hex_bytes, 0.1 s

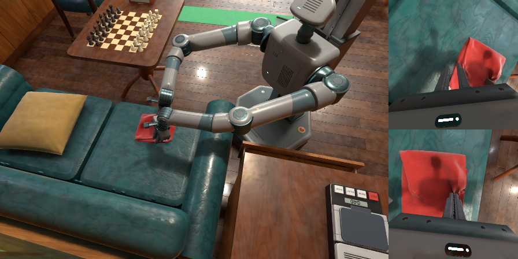R -257 1137 721, -27 96 7, 23 0 97, 2. L -267 1088 555, -37 93 0, -44 -18 88, 21. Camera 1604, -4 87 49, 100 5 0

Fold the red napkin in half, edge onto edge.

80F7F97C8800800800FFF8007FF800800800800D67
